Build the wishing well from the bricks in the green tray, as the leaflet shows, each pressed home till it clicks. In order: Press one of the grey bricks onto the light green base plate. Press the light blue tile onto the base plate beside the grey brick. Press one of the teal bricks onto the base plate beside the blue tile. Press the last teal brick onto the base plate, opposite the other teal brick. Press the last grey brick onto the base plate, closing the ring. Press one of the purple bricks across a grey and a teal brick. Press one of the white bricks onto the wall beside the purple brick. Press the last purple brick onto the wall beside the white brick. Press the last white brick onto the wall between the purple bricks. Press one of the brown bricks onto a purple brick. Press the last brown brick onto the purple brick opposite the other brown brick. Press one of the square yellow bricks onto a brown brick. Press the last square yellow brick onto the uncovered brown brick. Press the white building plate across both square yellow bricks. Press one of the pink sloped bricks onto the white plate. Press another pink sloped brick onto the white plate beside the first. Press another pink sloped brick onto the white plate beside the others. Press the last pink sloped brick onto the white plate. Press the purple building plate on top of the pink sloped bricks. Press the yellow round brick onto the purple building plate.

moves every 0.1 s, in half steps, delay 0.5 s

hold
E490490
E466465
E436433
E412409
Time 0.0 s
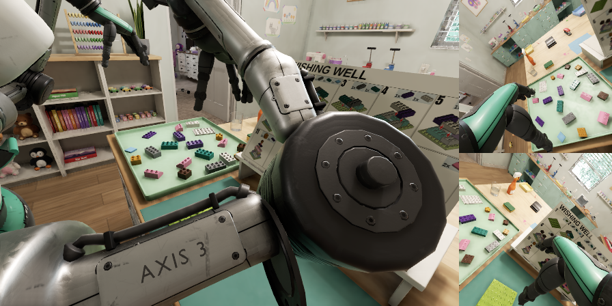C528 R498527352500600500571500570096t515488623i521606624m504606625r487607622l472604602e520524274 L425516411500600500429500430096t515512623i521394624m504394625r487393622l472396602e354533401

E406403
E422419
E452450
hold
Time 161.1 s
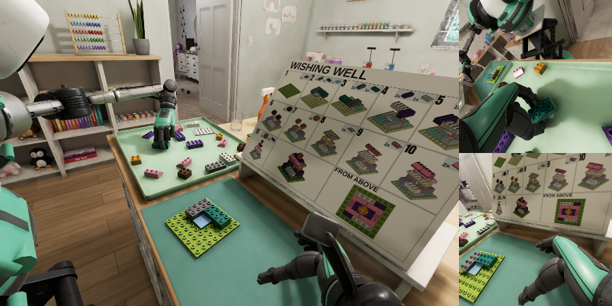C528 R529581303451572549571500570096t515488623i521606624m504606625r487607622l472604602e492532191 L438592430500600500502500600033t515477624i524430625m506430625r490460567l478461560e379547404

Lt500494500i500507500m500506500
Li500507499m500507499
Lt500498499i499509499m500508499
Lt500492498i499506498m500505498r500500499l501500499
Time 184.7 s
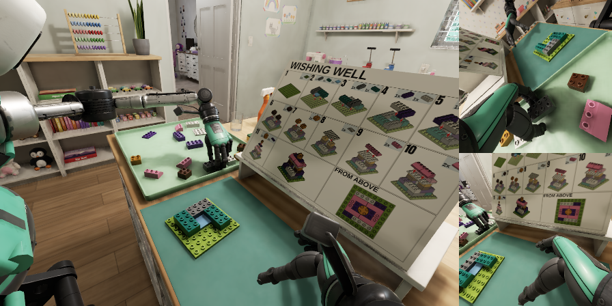C528 R529581303451572549571500570096t515488623i521606624m504606625r487607622l472604602e492531191 L492592397500600500448500585042t515482625i523425626m506425626r490460566l478461559e402546398

Lt500496500i500506500m500506500
Lt500495500i500506500m500506500
Lt500494499i500507499m500506499
Lt500493499i500508499m500507499
Lt500498499i500508499m500507499
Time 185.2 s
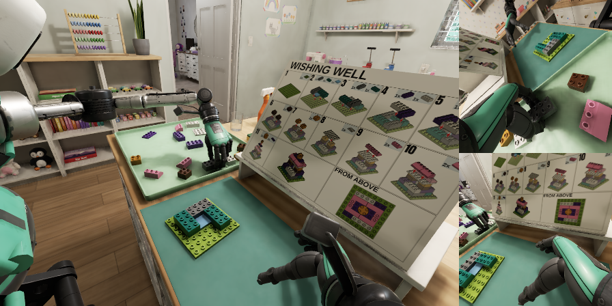C528 R529581303451572550571500570096t515488623i521606624m504606625r487607622l472604602e492531191 L492592397500600500448500585031t515476625i523430626m506431626r490460566l478461559e402546398

Lt500497499i500502499m500502499
Lt501490498i499504498m500504498r500500499
Lt501484497i499506498m500506497r500500497l501500497
Lt501482496i499508498m500508497
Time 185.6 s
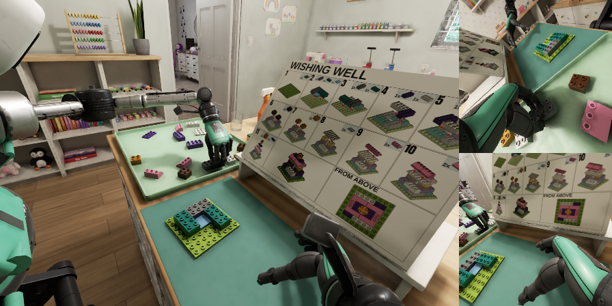C528 R529581303451572550571500570096t515488623i521606624m504606625r487607622l472604602e492531191 L492592397500600500448500585023t515474625i524436626m506436626r490460566l478461559e402546398

Lr500500497
Lr500500497l501499498
Lr500500497l501499498
Lt502484496r500500497l501499498
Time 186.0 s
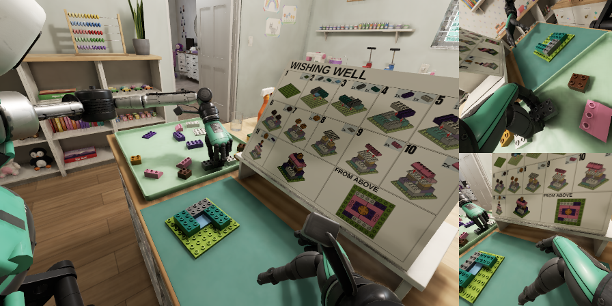C528 R529581303451572549571500570096t515488623i521606624m504606625r487607622l472604602e492531191 L492592397500600500448500585021t515474625i524438625m506437626r490460565l478461559e402546398

Lr500500497l500500498
hold
Lr500499498l500500498
hold
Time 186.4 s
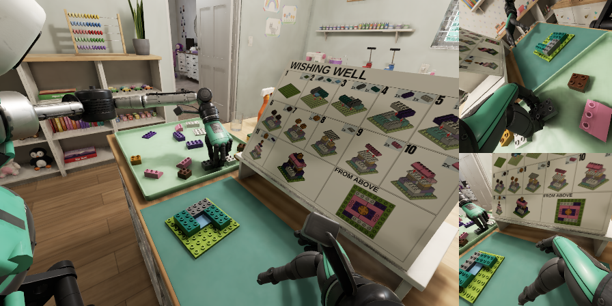C528 R529581303451572550571500570096t515488623i521606624m504606625r487607622l472604602e492531191 L492592397500600500448500585020t515473625i524438625m507437626r490460561l479460555e402546398

L499498498
L499494498r499499499l500499499
L500488500
L500480500e500484503
L500474500r500498499l501499499
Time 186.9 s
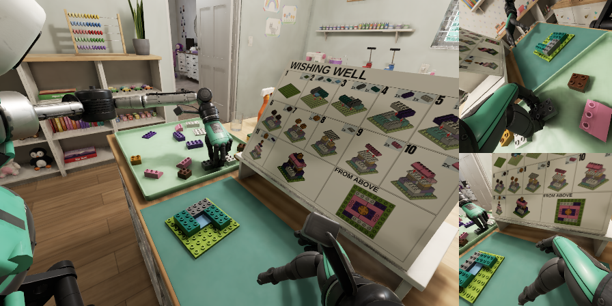C528 R529581303451572550571500570096t515488623i521606624m504606625r487607622l472604602e492531191 L492592397500600500448500585020t515473625i524439625m507437626r490460558l478459552e402546398

L500472500
L500476500
hold
hold
hold
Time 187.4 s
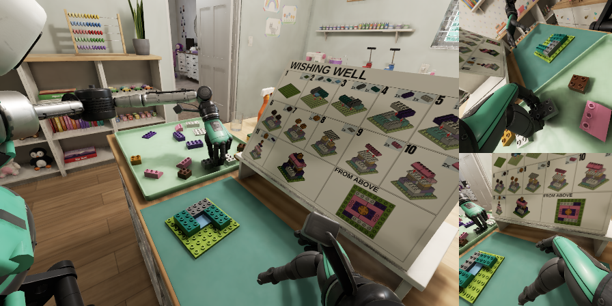C528 R529581303451572549571500570096t515488623i521606624m504606625r487607622l472604602e492532191 L492589397500600500448500585020t515473625i524438625m507437626r490459557l478459552e402543399

L495494494t503477493i498511496m499512495
L489490486t503476492i497512496
L479482473t503475492m499513494
L471476459
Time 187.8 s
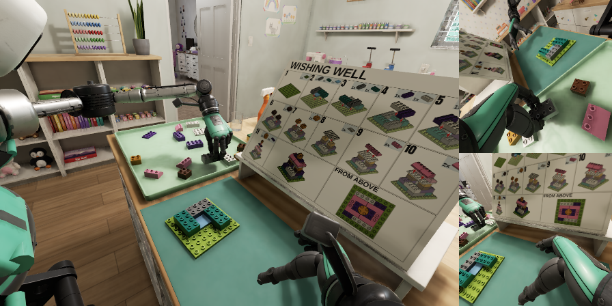C528 R529581303451572550571500570096t515488623i521606624m504606625r487607622l472604602e492532191 L492586398500600500448500585020t515473625i524438625m507437626r490457556l479458551e402542399

L475476438500496500500i498513496
L483482420500494500500e471490508
L499490407498492501500e488490504
L511494400498490501500e504494499
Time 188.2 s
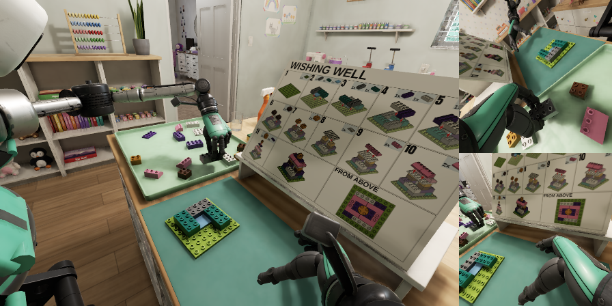C528 R529581303451572549571500570096t515488623i521606624m504606625r487607622l472604602e492532191 L489584394500600500448500585020t515472624i524438625m507437626r490457556l479458551e399542400

L515502399498490501500e515498496
L515500399499490498500e518494494
L512502399499488498500e523494494
L513498396499488498500e531490491
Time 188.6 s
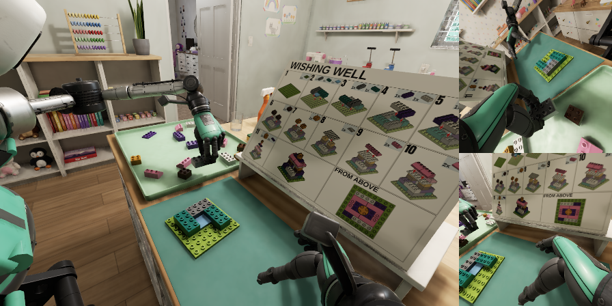C528 R529581303451572550571500570096t515488623i521606624m504606625r487607622l472604602e492531191 L486580379500600501444499583020t515473625i524439626m507437626r490457556l479458551e393540402

L514500398500490500500e537490486
L516500401500490500500e542486482
L514508411499492498500e542490482
L511512426499496498500
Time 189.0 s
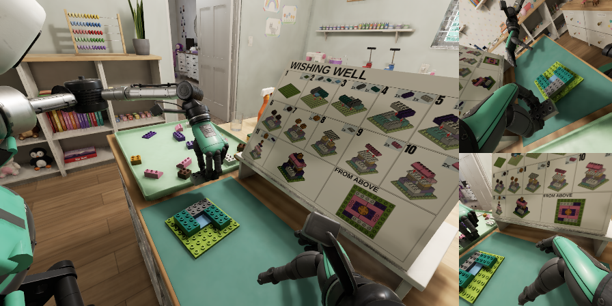C528 R529581303451572550571500570096t515488623i521606624m504606625r487607622l472604602e492532191 L489580357500600500438500578020t515473625i524439626m507437626r490457556l479458551e397539401

L507514444
L504514456
L502512470
L500508484
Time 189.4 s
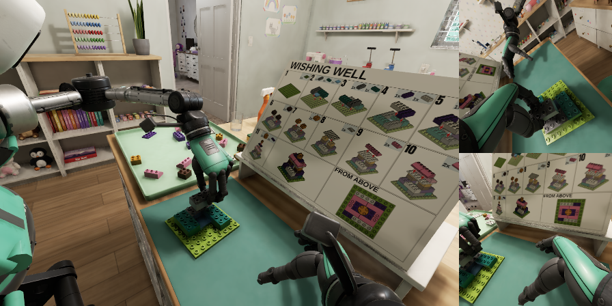C528 R529581303451572550571500570096t515488623i521606624m504606625r487607622l472604602e492531191 L492580338499600500433499574020t515473625i524439626m507437626r490457556l479458551e403537398

L499502493
hold
hold
L500500500500498500500
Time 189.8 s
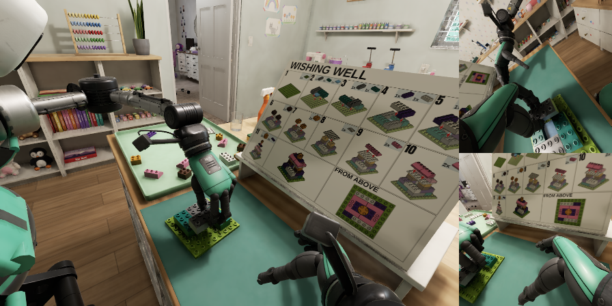C528 R529581303451572549571500570096t515488623i521606624m504606625r487607622l472604602e492532191 L494584326500600500432500573020t515473625i524439626m507437626r490457556l479458551e410537395

hold
hold
L498500501499500498500
L498504501498498497500
L497510502495496497500
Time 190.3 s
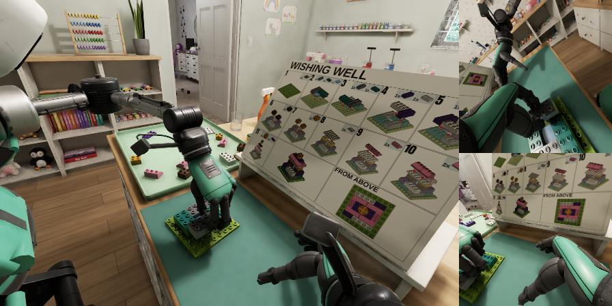C528 R529581303451572550571500570096t515488623i521606624m504606625r487607622l472604602e492532191 L494584325500600500432500573020t515473625i524439626m507437626r490457556l479458551e411537394

L497514502495496497500
L500518503
L500518503
L498514501
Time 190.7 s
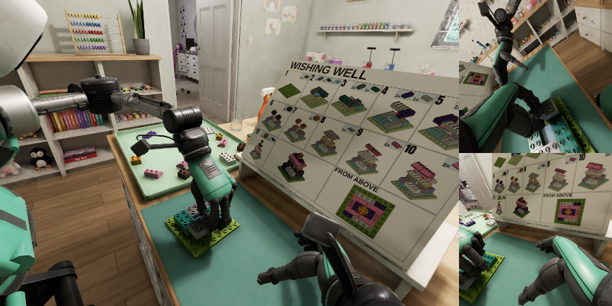C528 R529581303451572550571500570096t515488623i521606624m504606625r487607622l472604602e492532191 L494585325501600499431501573020t515473625i524439626m507437626r490457556l479458551e411538395

L498508501
L500504503
hold
L500500500
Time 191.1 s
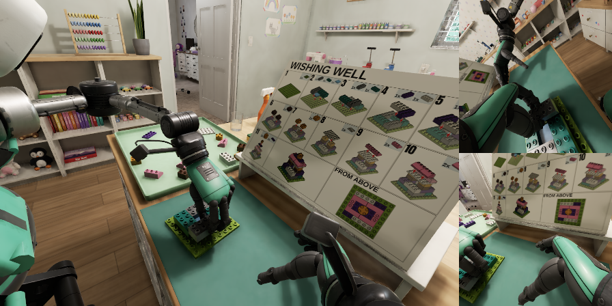C528 R529581303451572549571500570096t515488623i521606624m504606625r487607622l472604602e492532191 L493588325503600497430504571020t515473625i524439626m507437626r490457556l479458551e409540395

hold
hold
hold
L500502500
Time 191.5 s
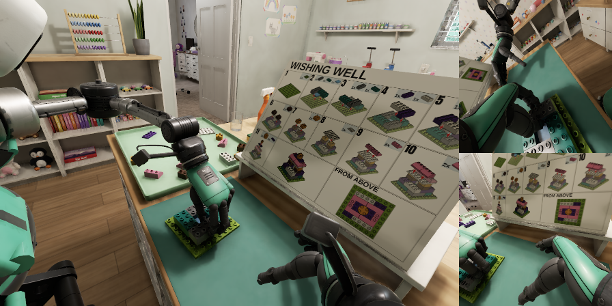C528 R529581303451572550571500570096t515488623i521606624m504606625r487607622l472604602e492532191 L493590326502600497430504571020t515473625i524439626m507437626r490457556l479458551e409541396

hold
L499504498
hold
L500504500
L500500500
hold
Lt505476492m499514494
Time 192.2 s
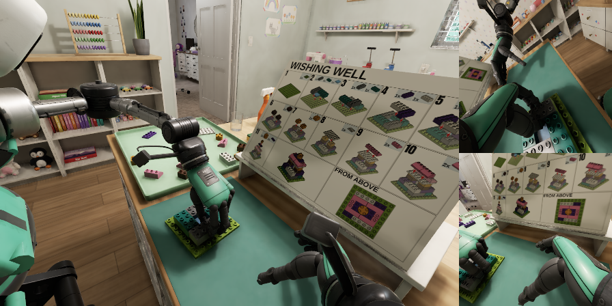C528 R529581303451572550571500570096t515488623i521606624m504606625r487607622l472604602e492532191 L493590326502600497430504571020t515473625i524439626m507437626r490457556l479458551e409541396

hold
hold
hold
Lt501487497i499507498m499507497
L500498500t499500500i500501500m500500499
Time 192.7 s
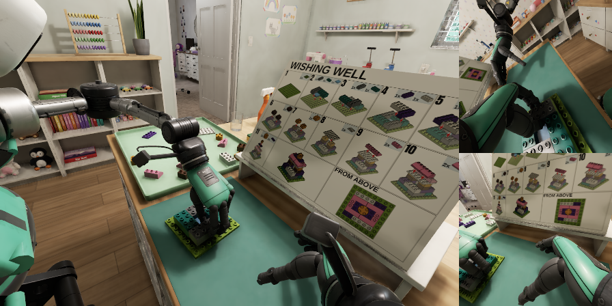C528 R529582303451572549571500570096t515488623i521606624m504606625r487607622l472604602e492532191 L493590326502600497430504571020t515473625i524439626m507437626r490457556l479458551e409541395

Lt500501500i500499500m500499500
Lt500501500i500498500m500498500
Lt500501499m500497500
Lt500502500i500497500m500497500
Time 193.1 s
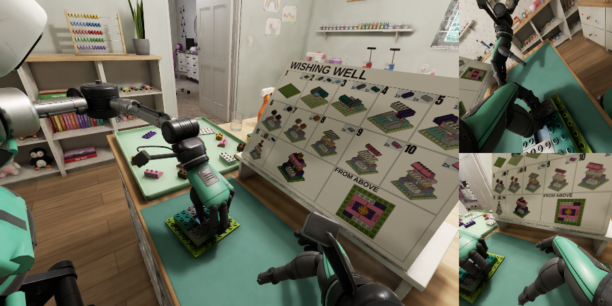C528 R529581303451572549571500570096t515488623i521606624m504606625r487607622l472604602e492532191 L493590326502600497430504571020t516473625i524438626m507438626r490457556l479458551e409541395

Lt500508500i500491500m500491500r500502503l500502503
Lt500507500i500491499r500503504l500501503
Lt500504500r500502506l501502506
Lt500499500l500501504
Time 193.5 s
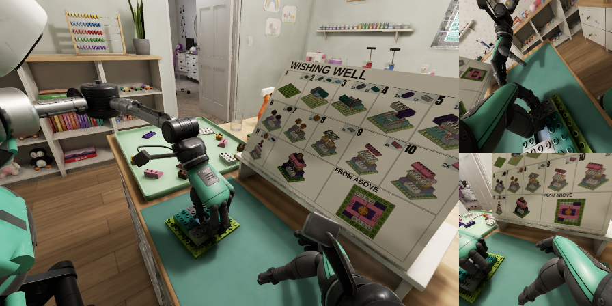C528 R529581303451572549571500570096t515488623i521606624m504606625r487607622l472604602e492532191 L493590326502600497430504571024t516475625i524436626m507436626r490457556l479458551e409541395

Ll500500503
Lr500500502l500500502
Lr500500504l500501503
hold
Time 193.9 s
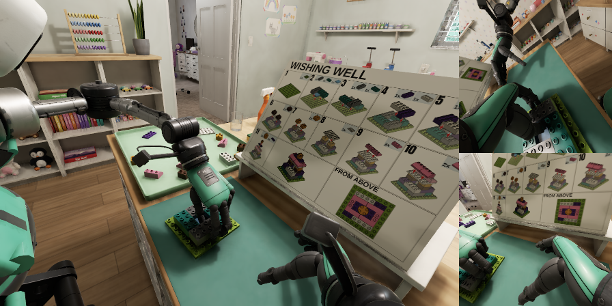C528 R529581303451572550571500570096t515488623i521606624m504606625r487607622l472604602e492532191 L493590326502600497430504571037t515481625i524429626m507428626r490459558l478459553e409541395

L499498498m499500499
L499496498
L500494500
L500492500
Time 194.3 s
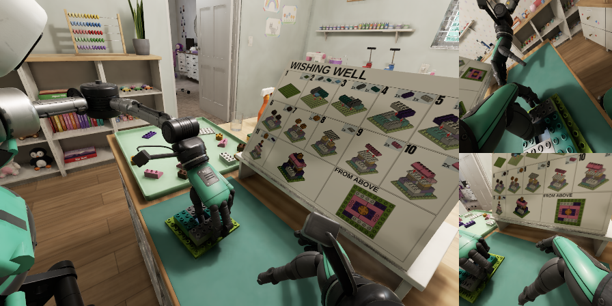C528 R529581303451572550571500570096t515488623i521606624m504606625r487607622l472604602e492532191 L493590326502600497430504571038t516480625i524426625m507426626r490460564l479460558e409541395

L500488500
L499482498
L499480498
L496480498
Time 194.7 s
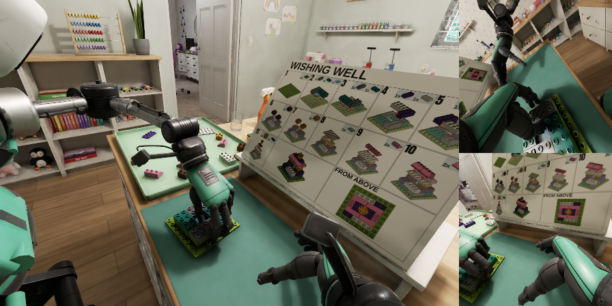C528 R529581303451572550571500570096t515488623i521606624m504606625r487607622l472604602e492532191 L493589326502600497430504571038t516480625i524426625m506426625r490460566l479461560e409541395

L493486495501502502500
L494492492505504503500
L494496489505504503500
L495498494
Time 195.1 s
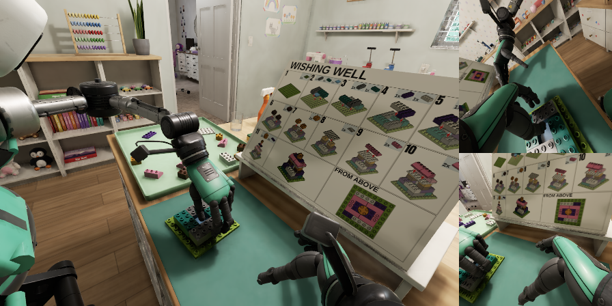C528 R529581303451572550571500570096t515488623i521606624m504606625r487607622l472604602e492532191 L493586326503600497430504571038t516480625i524426625m506426625r490460566l479461560e409540396

L496500495501502502500
hold
hold
hold
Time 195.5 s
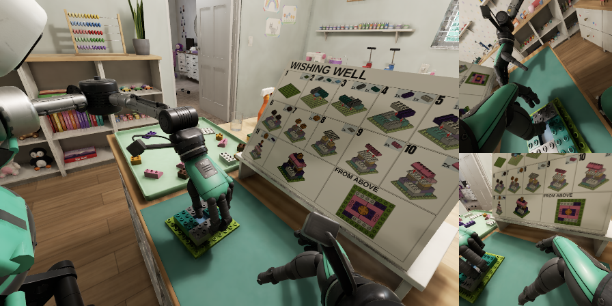C528 R529581303451572549571500570096t515488623i521606624m504606625r487607622l472604602e492532191 L492584324501600499431501572038t516480625i524426625m506426625r490460566l479461560e410538395

Lt499494499i500504500m500504500
hold
Lt500495500i500504500m500504500
Lt500497500i500504500m500504500
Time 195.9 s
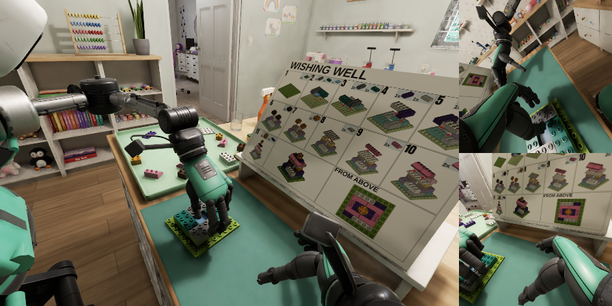C528 R529581303451572549571500570096t515488623i521606624m504606625r487607622l472604602e492532191 L492584324500600500432500573038t516480625i524426625m506426625r490460566l479461560e411538395

Lt500497500i500504500m500504500
Lt500497500i500504500m500504500
Lt500497500i500504500m500504500
Lt500497500i500504500m500504500
Lt500496500i500504500m500504500
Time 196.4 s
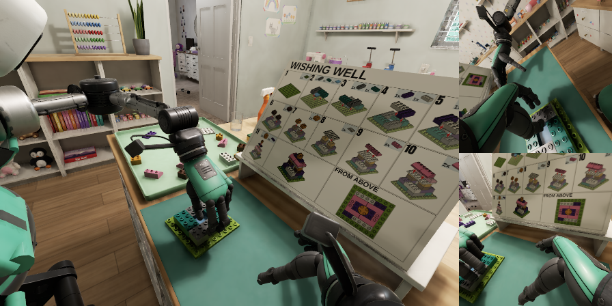C528 R529581303451572550571500570096t515488623i521606624m504606625r487607622l472604602e492532191 L492584324500600500432500573028t515474624i524431625m506431625r490460566l479461560e411538395

Li500504500m500504500
Lt500497500i500504500m500504500
Lt500496500i500505500m500504500
Li500505500m500504500
